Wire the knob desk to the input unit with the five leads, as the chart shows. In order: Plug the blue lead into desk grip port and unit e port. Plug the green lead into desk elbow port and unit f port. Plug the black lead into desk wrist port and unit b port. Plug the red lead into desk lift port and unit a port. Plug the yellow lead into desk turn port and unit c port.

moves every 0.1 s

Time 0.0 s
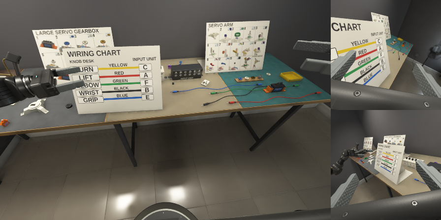C548 R578533326412506547547504588110e652584267 L428566353585507552552491415110e358592263

R500500500500500500460 L500500500500500500460
R498499503497500499460 L502500500497499501460
R495497507492501496460 L506499500491499502460
R492495511488502494460 L510499499486498503460
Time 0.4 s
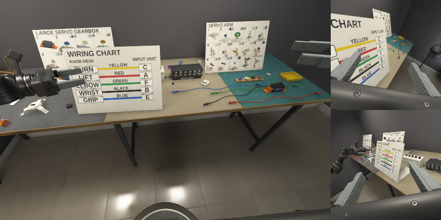C548 R577533327412511547547508588086e653580267 L429566353585511552553487416092e358591265

R491494513485502493460 L512501499483497504460
R491495511486502495460e513444487 L511502499484496504460
R493496508490503496463e508455489 L509501499488497503460
R496497506492503498500e503471494 L507501499491497502472
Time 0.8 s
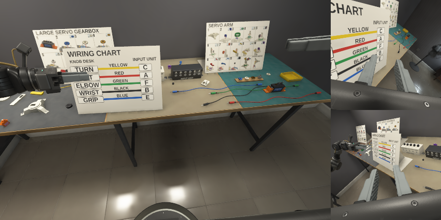C548 R573531332415527546552520583021e659557263 L433566353581527552558471424027e358585271

R497497506493503499500 L507501500492497502500
R496497505493502499500e497488514 L507502499492498502500e501495507
R492494507491503497500e490492535 L510502500489496502500e504490514
R487490509488505496500e483488551 L514502499485494502500e505482519
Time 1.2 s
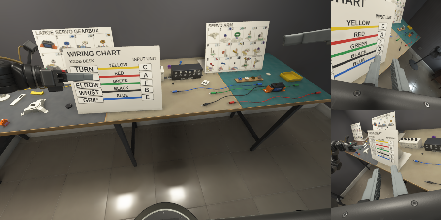C547 R571529335418535545555528578020e657552269 L437567353578536552563463432021e359582275

R482486509486506496500e478479554 L518502500482492502500e503473520
R480483508486507497500e478470544 L519503499482491502500e502469518
R477481504488508498500e479465534 L521502497483490501500e503468518
R475481502489508499500e481463525 L523501496483490500500e506467520
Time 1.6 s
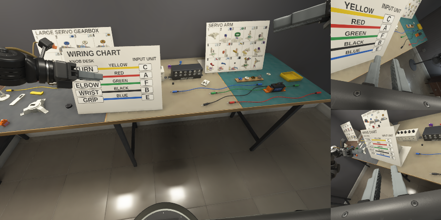C548 R562522337424546545564540566020e649541287 L445568352570550551571449452021e360570283

R473487503489509500500e482465518 L526502497483489499500e510471521
R470494505489509501500e483468515 L530501497484488498500e514473525
R468507506489510500500e484474513 L534502496485488496500e517474524
R466519507489510500500e484478513 L537501495485488495500e518472526
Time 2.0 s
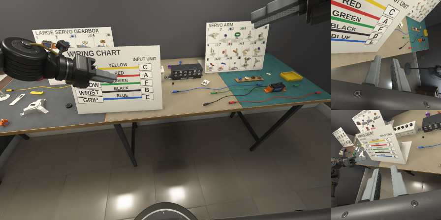C548 R551521339429553547571548552020e642528294 L456569351565558550575439473021e365559292

R466531508490510499500e485481511 L537500495486488495500e522474525
R467540510491510498500e485483511 L537500494487489495500e524474524
R469548511491510497500e481490518 L536501494488490495500e525478524
R472550511491509497500e477498525 L534500495489491495500e525480520
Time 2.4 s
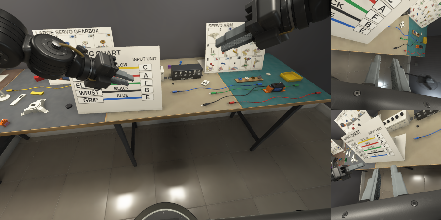C547 R536539344439563549579552532020e635521300 L473569349561563548572431500021e375549302

R473552511492508497500e476502526 L532500495490492495500e523479518
R476552511493508497500e476500523 L530500495491492495500e523482515
R478552511494507496500e474502524 L528500494492493495500
R479552511494507496500 L527500495493493496500
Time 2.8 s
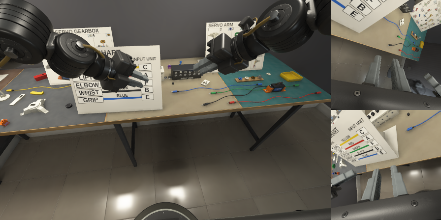C548 R526560348448570548584550518020e624521310 L485569347560565547566427516021e384542309

R481550511495507496500 L525500496493494496500
R483547510495506497500 L523500497494495496500e521489510
R487538508496505497500 L518500497495496497500e514488506
R490530505498504498500 L514500496496497498500e512488504
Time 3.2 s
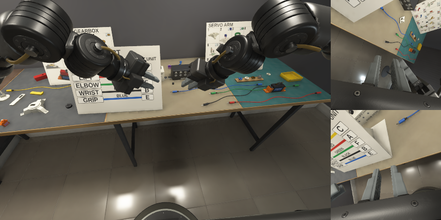C548 R520576352454575547587548509020e613527320 L493569346560566546562426526021e393538313

R493522504499503498500 L509500497497497499500e508491503
R494517503499502499500e490503506 L507500498498498499500
R496510503499501499500e494499503 L505499499
Re498497500
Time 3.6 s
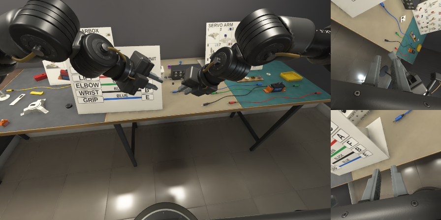C548 R518584353457577547589546505020e608529323 L496569345560566545560426530021e396535315

hold
hold
L500500500
R501499500 L500499500
R500495500e500495500 L500495500e499494500
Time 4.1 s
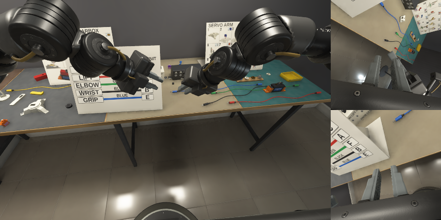C548 R518583353457577547589546505020e609529323 L496569345560566545560426530021e396535315

R500487499e500488501 L500487500e499487500
R500479499e499480501 L500480500e500480500
R500474499e500475500 L500474499e500475500
R500470500e500471499 L500470499e500471499
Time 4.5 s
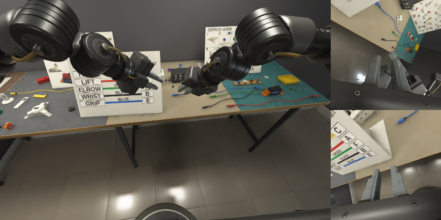C548 R518583353457577547589546505020e609529323 L496569345560566545560426530021e396535315

R500471500e500472499 L500471500e500472499
R500475500e500476500 L500475500e500476500
R500477500e499478500 L500477500e500478500
R500478500e499478500 L500478500e500479500
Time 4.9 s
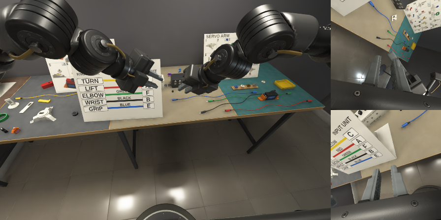C548 R518582353457577547589546505020e609528323 L496568345560566545560426530021e396534315

R500479500e499478500 L500479500e500479500
R500478500e500478500 L500478499e500478500
R500478500e500478500 L500478499e500478500
R500481500e500481501 L500482500e499481500
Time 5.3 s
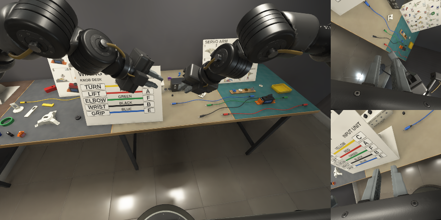C548 R518582354457577547589546505020e609528323 L496567345560566545560426530021e396534315

R500489499e499487502 L500489500e499487501
hold
hold
hold
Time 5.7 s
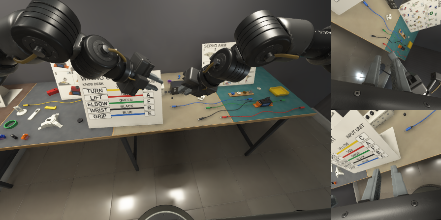C548 R518585353457577547589546505020e608530323 L496570345560566545560426530021e396536315

hold
R500499500 L500499500
hold
B501500491
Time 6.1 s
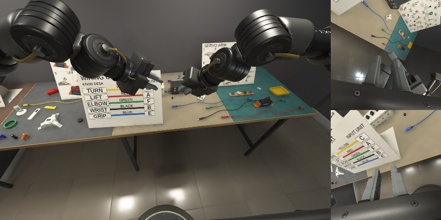C548 R518584353457577547589546505020e608530323 L496570345560566545560426530021e396536315

B502500476
R502500500 L502500500 B503500458
B504500444
B505500436
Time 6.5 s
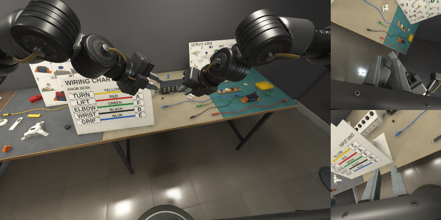C548 R518584353457577547589546505020e612530321 L497570345560566545559425530021e399536318

R502499500500501500500 B505500436
L500499500 B504500441
R498499499500500500500 B503500453
B502500469
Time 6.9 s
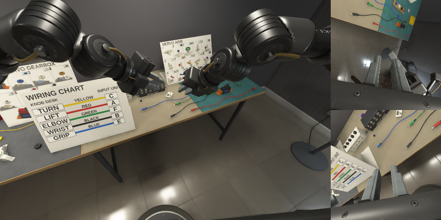C548 R518584353458577547589546504020e610529321 L497570345560566545560426530021e397535316

L498500499 B502500488
R497500500 L497500499 B508500498
B518500502
B531500502
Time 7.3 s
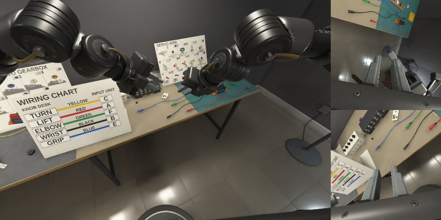C547 R518584354457577548589546505020e608530325 L496569345560566546560425530021e396536316

B542500501
B552500501
B558500501
B562500502
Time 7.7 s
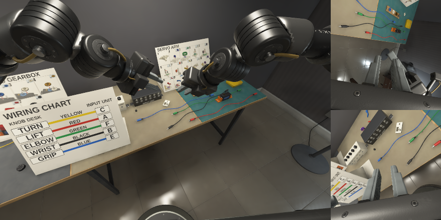C548 R518584353457577547589546505020e608529323 L496570345560566545560426530021e395536315

B565500502
B565500502
B562500502
B557500502
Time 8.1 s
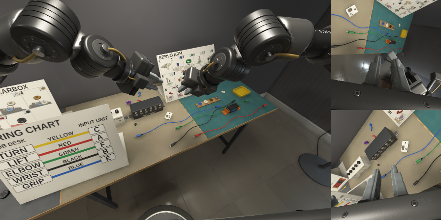C548 R518584353457577547589546505020e608529326 L496570345560566545560426530021e396536318

B549500502
B538500501
B527500501
B515500501
